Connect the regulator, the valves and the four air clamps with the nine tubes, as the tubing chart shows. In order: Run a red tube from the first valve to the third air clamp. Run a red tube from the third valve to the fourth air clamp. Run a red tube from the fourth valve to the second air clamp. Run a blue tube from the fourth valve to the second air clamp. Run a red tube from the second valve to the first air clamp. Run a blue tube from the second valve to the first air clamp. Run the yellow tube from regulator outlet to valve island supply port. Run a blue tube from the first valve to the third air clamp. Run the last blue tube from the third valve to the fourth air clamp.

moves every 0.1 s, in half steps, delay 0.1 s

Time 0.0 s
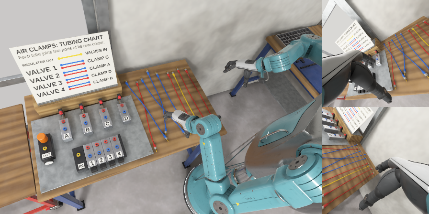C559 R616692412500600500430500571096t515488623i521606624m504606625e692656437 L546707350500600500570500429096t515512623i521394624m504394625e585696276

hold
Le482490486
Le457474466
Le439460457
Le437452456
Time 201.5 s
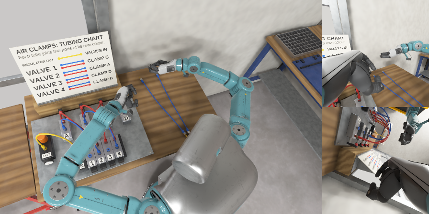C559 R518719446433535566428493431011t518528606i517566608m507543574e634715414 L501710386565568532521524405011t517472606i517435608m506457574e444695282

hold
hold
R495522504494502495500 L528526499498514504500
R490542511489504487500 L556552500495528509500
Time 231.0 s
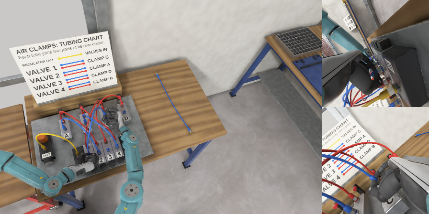C559 R457759387405514529529502596001t519535605i519558607m507545562e502731283 L448761335499537593400497501000t518464606i519442608m507455563e360716313

Rt501515492i502487492
Rt501516491i503485490
R501504498t501518490i503483489
R498494499
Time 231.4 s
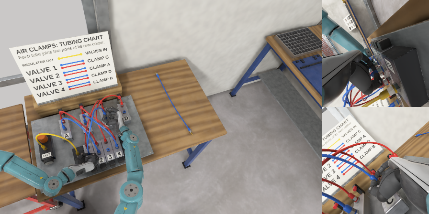C559 R457759387405515529529502596000t519536605i519558607m507545563e502731283 L448761335499537593400497501000t518464606i519442608m507455563e360716313

R498490499
Rt501516491i503484490
R500496500t501512494i502488493m500500499
Rt501508496i502492495
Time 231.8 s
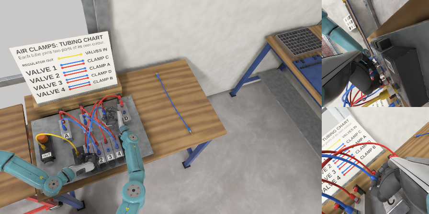C559 R457758387405515529529502596000t519536605i518558608m507545562e504730283 L448761335499537593400497501000t518464606i519442608m507455563e360716313

Rt501507497i501493496
hold
Ri501492496 Lt501484492
hold
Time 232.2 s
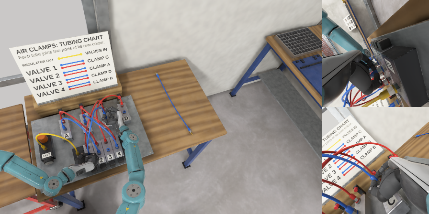C559 R457758387405514529529502596001t519536605i518558608m507545562e504730283 L448761335499537593400497501000t518464606i519442608m507455563e360716313

R496500503
R496504503
R497508501
R498512499
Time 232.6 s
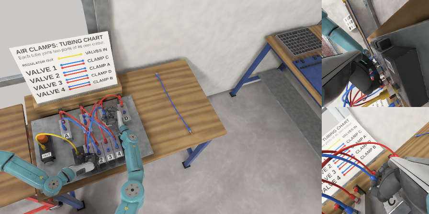C559 R457758388405515529529502596001t519536605i518558608m507545562e502730283 L448761335499537593400497501000t518464606i519442608m507455563e360716313

R498512499
R500512500
hold
Rt500509495i502490494m500500501
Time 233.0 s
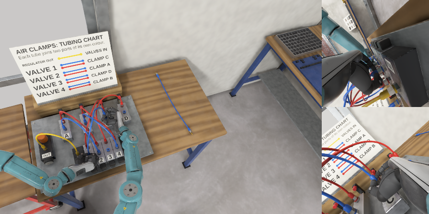C559 R457760388405514529529502596001t520536605i518558608m507545562e501731283 L448761335499537593400497501000t518464606i519442608m507455563e360716313

Rt499511494i502488493
Rt500513493i503487492
Rt500516491i503485490
R501506498t500518489i504483489
